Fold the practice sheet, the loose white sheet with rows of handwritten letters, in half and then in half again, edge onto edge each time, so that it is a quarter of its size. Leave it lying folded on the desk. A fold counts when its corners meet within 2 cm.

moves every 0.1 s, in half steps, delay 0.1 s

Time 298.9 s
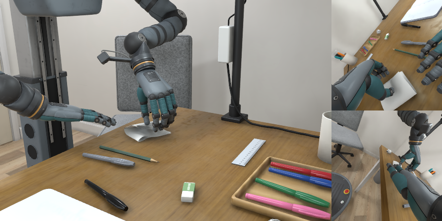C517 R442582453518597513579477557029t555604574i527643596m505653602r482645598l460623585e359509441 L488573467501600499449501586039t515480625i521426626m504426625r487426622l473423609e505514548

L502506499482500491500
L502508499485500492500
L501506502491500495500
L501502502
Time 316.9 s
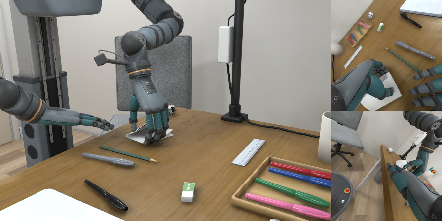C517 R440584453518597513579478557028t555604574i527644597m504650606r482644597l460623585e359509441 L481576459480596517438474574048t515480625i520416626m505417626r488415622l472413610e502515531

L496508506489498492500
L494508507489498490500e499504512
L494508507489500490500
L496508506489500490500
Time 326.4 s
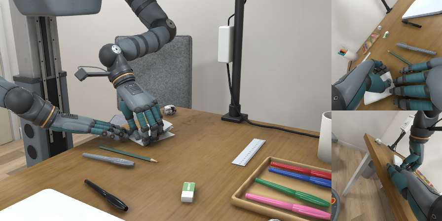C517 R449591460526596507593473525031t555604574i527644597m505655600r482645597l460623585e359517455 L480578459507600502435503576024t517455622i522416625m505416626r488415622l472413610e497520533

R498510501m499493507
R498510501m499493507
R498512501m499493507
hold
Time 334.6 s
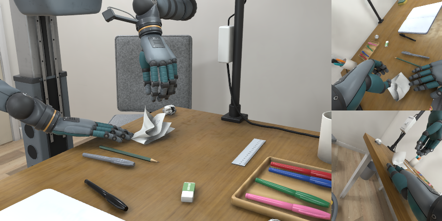C517 R451593460530595507592469525029t555604574i527643597m504653602r482645597l460623585e361518455 L488550464488599507456488589025t517456622i522417625m505416626r488415622l472413610e513503543

L486502489493490494500t499514501i500502500m500502500
L489502490494492496500r500501500
L490504493494492496500
Rm499480518 L491506495496492495500
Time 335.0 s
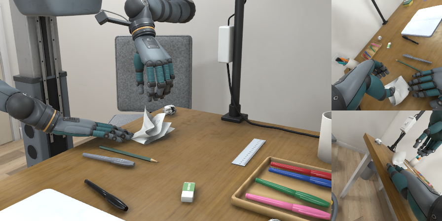C517 R451593460530595507592470525029t555604574i527643597m504653602r482645597l460623585e361519455 L485551461491600502449494586042t515481624i521425625m504425625r488424622l472422610e512505540

L490506493496492495500
L493506494493492494500
L495506498493494494500
L494508501494494496500
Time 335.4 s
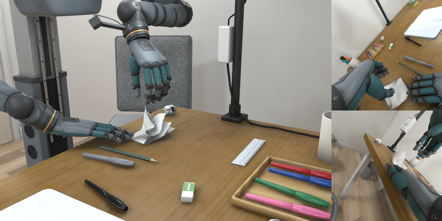C517 R451593460529595507592470525030t555604574i527643597m505654601r482645597l460623585e361518455 L484552460495600497444500583042t515482625i521425625m504425625r488424622l472422610e509508538

Rm498479519 L495510503494494496500
L496514502496496495500
Rm498478518 L497522504496498495500
R490520498 L497528504494498496500
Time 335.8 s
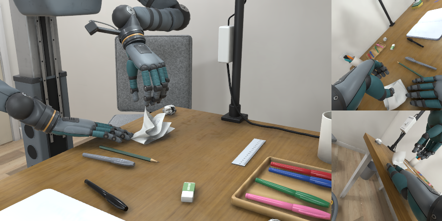C517 R451593460530595507592470525030t555604574i527643597m504654602r482645597l460623585e361518455 L483554459498600493441505580042t515482625i521425625m504425625r488424622l472422610e507511539

L497532504494500496500
L495536504496500495500
L497534504496500497500
L499532503496502497500
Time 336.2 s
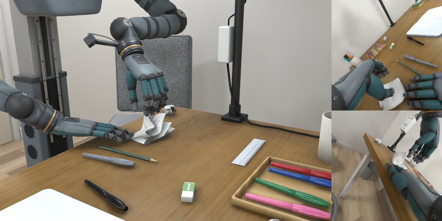C517 R451593460530595507592469525029t555604574i527643597m504653602r482645597l460623585e361519455 L483561460502599489440510580042t515482625i521425625m504425625r488424622l472422610e505514541

L500528504496502497500
L503524505e499502507
L511520506
L521520508
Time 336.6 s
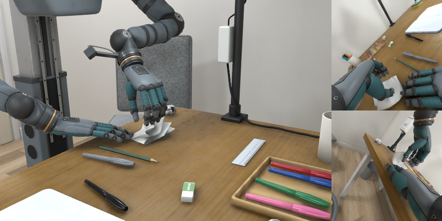C517 R451593460530595507592469525029t555604574i527643597m504653602r482645597l460623585e361519455 L483568460503599487441512580042t515482625i521425625m504425625r488424622l472422610e503516543

Rm499479518 L524518509
L526514508
L526512508
L524512509
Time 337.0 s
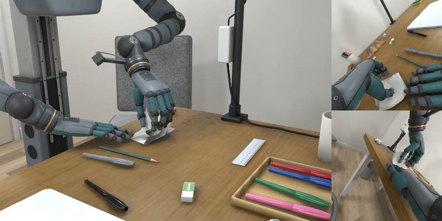C517 R451593460530595507592469525029t555604574i527643597m504653602r482645597l460623585e361519455 L488572462503599487441512580042t515482625i521425625m504425625r488424622l472422610e504515546

L513508505
hold
hold
hold
L501500502501500502500
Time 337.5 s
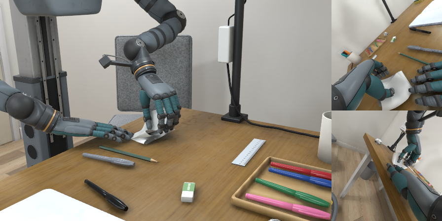C517 R451593460530595507592470525030t555604574i527643597m504653602r482645597l460623585e361519455 L491573463503599487441512580042t515482625i521425625m504425625r488424622l472422610e505514548

hold
L505504502
L511506504
L513506505
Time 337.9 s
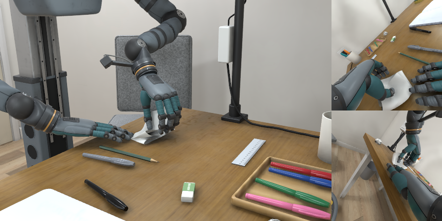C517 R451593460530595507592470525030t555604574i527643597m504653602r482645597l460623585e361519455 L492574463502599487441512580042t516482625i521425625m504425625r488424622l472422610e505514548

Rm498479519 L515506504t498499499
L518506505502500499500
L518506505t495498499
L516506506501500502500
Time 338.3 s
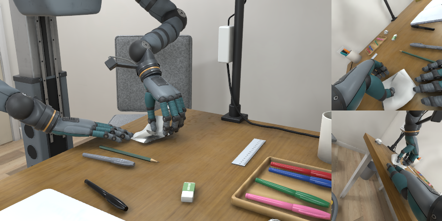C517 R451593460530595507592469525030t555604574i527643597m504654602r482645597l460623585e361518455 L495575463502599488441511580042t516481624i521425625m504425625r488424622l472422610e506513549

L516504506
L518504505502500499500
L520504504502500499500
Rm499478519 L520504504502500499500t494499500
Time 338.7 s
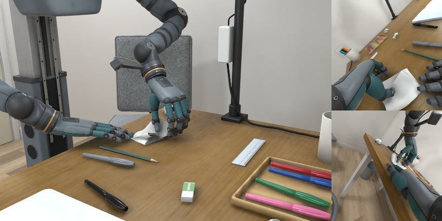C517 R451593460530595507592470525030t555604574i527643597m504654602r482645597l460623585e361519455 L497576464501599489441510580042t519482624i521425625m504425625r488424622l472422610e506513550

L518504505502500499500t492498500
Rm499477519 Lt490498500
Lt489497499
Lt488496499
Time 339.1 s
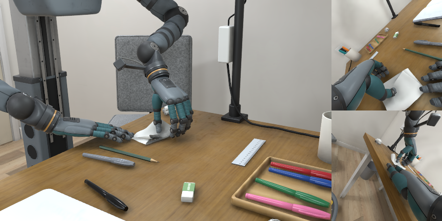C517 R451593460529595507592470525030t555604574i527643597m504654601r482645597l460623585e361519455 L498577464500599489441509580044t520484625i521425625m504425625r488424622l472422610e507512550

Lt487495499
L504502505503504496500t486495499
L498502501505508497500t485494498e508490489
L495502498506512499500
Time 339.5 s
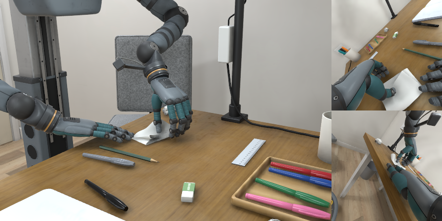C517 R451593460529595507592470525030t555604574i527643597m504654601r482645597l460623585e361519455 L498577464500599489441508581043t519483625i521425625m504425625r488424622l472422610e507512550

L495502498508514498500t487495498
L497502499507516497500
L500502500505516497500t490497499
L501502502505518497500t491498499
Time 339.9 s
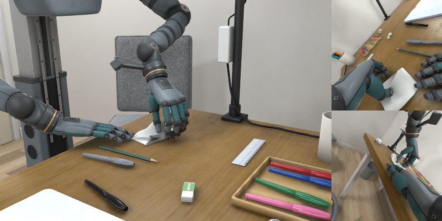C517 R451593460529595507592470525030t555604574i527643597m504654601r482645597l460623585e361519455 L495577463499600494450504587040t513479624i521425625m504425625r488424622l472422610e509510547

L501502502505520497500t491499499
L503504501505520497500t492500499
Rm499477519 L497504499505518497500t496501499
L492502497506518499500t501503500
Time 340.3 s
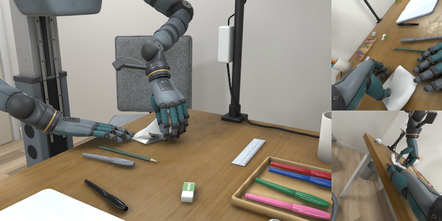C517 R451593460529595507592470525030t555604574i527643597m504654601r482645597l460623585e361519455 L496578463500600499462501593038t506478623i521425625m504425625r488424622l472422610e511507546

L493500499506518499500t503503500
L495502498506516499500t505503501
L493502499505514497500t506502501
L493502499505514497500t506502501
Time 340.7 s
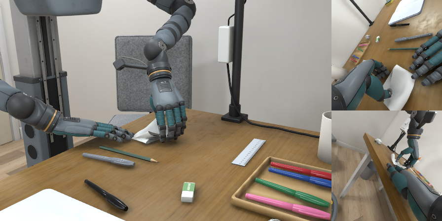C517 R451593460529595507592470525030t555604574i527643597m504654602r482645597l460623585e361519455 L495578463501600503474497597041t509481624i521425625m504425625r488424622l472422610e512504543

L493504499506514499500t505501501
L496504500506510499500
Lt503500500
Rm499477519 Li501499501
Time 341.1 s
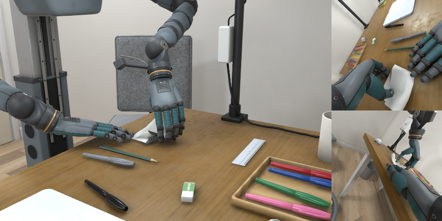C517 R451593460529595507592470525030t555604574i527643597m504654602r482645597l460623585e361519455 L494578462503600507482494598042t514482625i520426625m504425625r488424622l472422610e513502540

Lt502500500
Li501498501
hold
Lt500499500
hold
L495506503498500501500t499500500i501497500
L495506504496500500500t499500500
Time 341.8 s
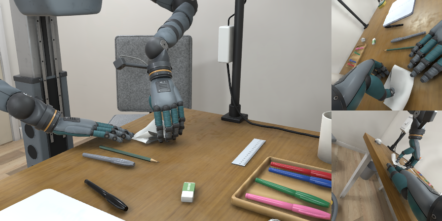C517 R451593460529595507592470525030t555604574i527643597m504654602r482645597l460623585e361519455 L494578462503600507482494598041t516482624i521426626m504425625r488424622l472422610e513502540

L495506504496500500500
hold
hold
hold
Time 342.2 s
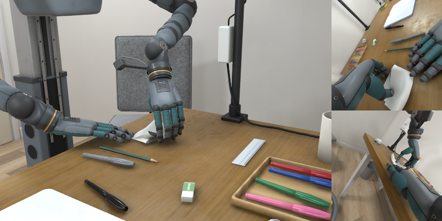C517 R451593460529595507592470525030t555604574i527643597m504654602r482645597l460623585e361519455 L494578462503600503483497598042t515481624i521425625m504425625r488424622l472422610e513503542

Rm500476519 Lt501493500
Lt500494500
Lt500494500
Lt500494500
Lt501494500
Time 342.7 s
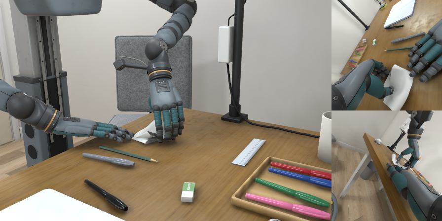C517 R451593460529595507592470525029t555604574i527643597m504653602r482645597l460623585e361519455 L494578462503600503483497598036t515476624i521425625m504425625r488424622l472422610e513503542

Rm499477519 Lt501494500
Lt501493500
Lt501493499
Lt501493499
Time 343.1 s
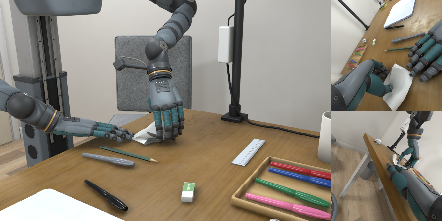C517 R451593460530595507592470525029t555604574i527643597m504653602r482645597l460623585e361519455 L494578462503600503483497598029t516469625i521425625m504425625r488424622l472422610e513503542

hold
hold
Rm500477520
hold
L498506501497500499500i500499500
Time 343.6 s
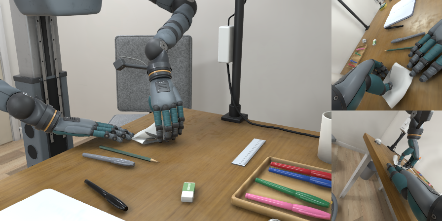C517 R451593460530595507592470525029t555604574i527643597m504653602r482645597l460623585e361519455 L494578463503600503483497598025t517464624i521425625m504425625r488424622l472422610e513503542

L499508503490500498500
Rm500477519 L497508504490500498500
Le498504505
hold
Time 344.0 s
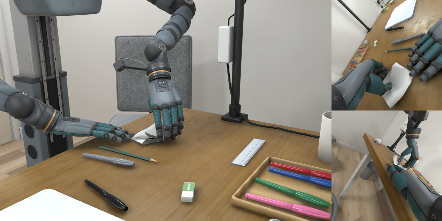C517 R451593460530595507592470525030t555604574i527643597m504653602r482645597l460623585e361519455 L494578463504600498483502598025t516464624i521424625m504425625r488424622l472422610e512505544

hold
L501508502
Lt502492498
hold
hold
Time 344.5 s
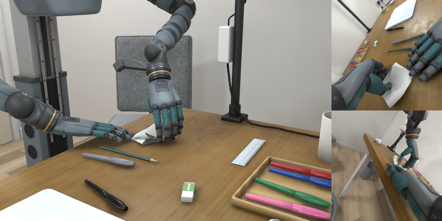C517 R451593460530595507592469525029t555604574i527643597m504653602r482645597l460623585e361519455 L494578463504600498483503599024t516463623i521424625m504425625r488424622l472422610e513504544

Lt502493499
Rm500478518
hold
hold
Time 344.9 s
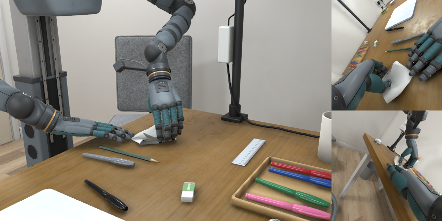C517 R451593460530595507592469525029t555604574i527643597m504653602r482645597l460623585e361519455 L494578463504600498483503599016t517455622i521424625m504425625r488424622l472422610e512504544

Rm501478518 Lt501498499
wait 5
R487518500
R487516500
R486516498
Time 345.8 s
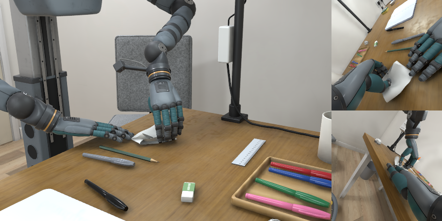C517 R451593460529595507592470525029t555604574i527643597m504653602r482645597l460623585e361519455 L494578462504600497483503599015t518454622i521424625m504425625r488424622l472422610e512504544

R486516498
R486516498
R486514498
Rm501479517
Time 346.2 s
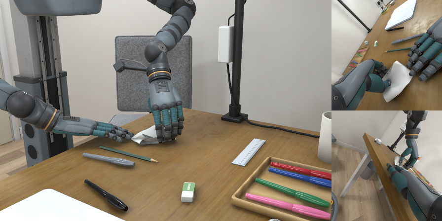C517 R451592460529596507592470525029t555604574i527643597m504653603r482645597l460623585e361518455 L494578462504600497483503599015t518454622i521424625m504425625r488424622l472422610e512504544

R488514499
Rm501480517
R488514499m501481516
R487512500
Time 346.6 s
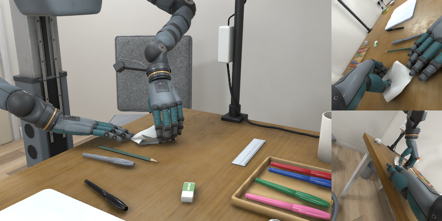C517 R451592460528596507592471525029t555604574i527643597m504652603r482645597l460623585e361518455 L494578462504600497483503598015t519454622i521424625m504425625r488424622l472422610e512504544

hold
Rm500482515
Rm500483515
hold
Rm501484514
hold
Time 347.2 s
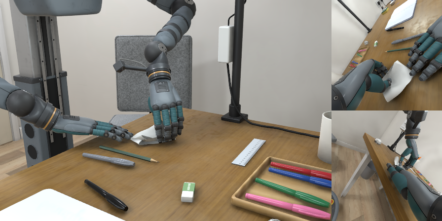C517 R451592460528596507592471525029t555604574i527643597m504652604r482645597l460623585e360518455 L494578462504600497483503598014t519454622i521424625m504425625r488424622l472422610e512504544

L501504502504498500500
R491512500m501484514 L500502500512498503500
R491510500 L499500498521500503500
Rm501485513 L499500498526500503500
L499500498526498503500
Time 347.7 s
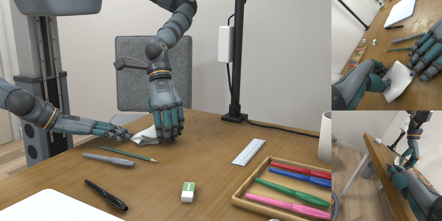C517 R451592460528596507592471525029t555604574i527643597m504652604r482645597l460623585e360518455 L494578462502600505483495598014t519454622i521424625m504425625r488424622l472422610e513502540

Rm501486512 L500500500524498504500
Rm501487512 L498500501519498502500
R489510501m500487511
Rm500488511 L498504505
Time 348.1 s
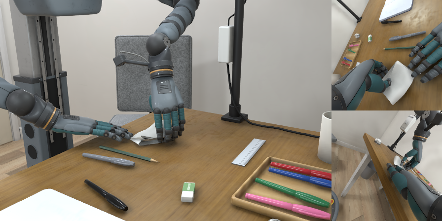C517 R451592460528596507592471525029t555604574i527643597m505651604r482645597l460623585e360518455 L494577461499598521482479596014t519454622i521424625m504425625r488424622l472422610e514498532

hold
Rm500489510
Rm500490510 Lt500507501
Rm500490510
Rm500490509 L498504505503500501500t500507501
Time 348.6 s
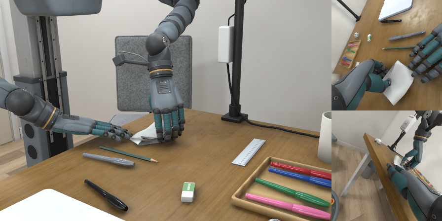C517 R450592460527596507593472525029t555604574i527643597m504652604r482645597l460623585e360518455 L494577462499598522482479596015t518454622i521424625m504425625r488424622l472422610e514498532

Lt499508501
Rm501490509 Lt499509501
Rm501491509 Lt499509501
Rm501491509 Lt499509501
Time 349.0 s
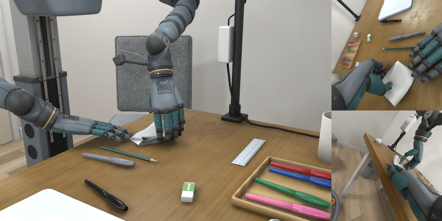C517 R450592460527596507593472525029t555604574i527643597m504652603r482645597l460623585e360518455 L494576462499598522482478596024t518463623i521424625m504425625r488424622l472422610e514498531

Rm500491508 Lt498510501
R494508501m500491508 Lt498509501
Rm500492508
hold
